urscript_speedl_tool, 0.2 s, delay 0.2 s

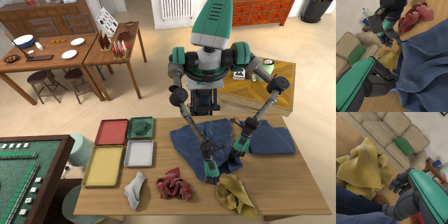R 178 1040 292, 2 99 -11, 20 -11 -97, 36, tips 15 21 125, 21 72 126, 4 72 125, -13 73 122, -28 75 109. L 324 992 426, -3 100 -4, 58 5 81, 0, tips 13 -50 123, 22 -55 127, 3 -59 124, -12 -50 118, -26 -53 107. Base. Camera 1108, -7 79 61, 100 9 0

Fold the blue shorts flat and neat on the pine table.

speedl(in_tool([0.001, -0.031, 0.058, 0.10, 0.02, 0.11]), a=5) # right
rq_move(159) # right
set_thumb([0.000, 0.000, 0.000]) # right
set_index([0.000, 0.000, 0.000]) # right
set_middle([0.000, 0.000, 0.000]) # right
set_ring([0.000, 0.000, 0.000]) # right
set_little([0.000, 0.000, 0.000]) # right
speedl(in_tool([0.000, 0.000, 0.000, 0.00, 0.00, 0.00]), a=5) # left
rq_move(255) # left
set_thumb([0.000, 0.000, 0.000]) # left
set_index([0.000, 0.000, 0.000]) # left
set_middle([0.000, 0.000, 0.000]) # left
set_ring([0.000, 0.000, 0.000]) # left
set_little([0.000, 0.000, 0.000]) # left
set_base([0.000, 0.000, 0.00])
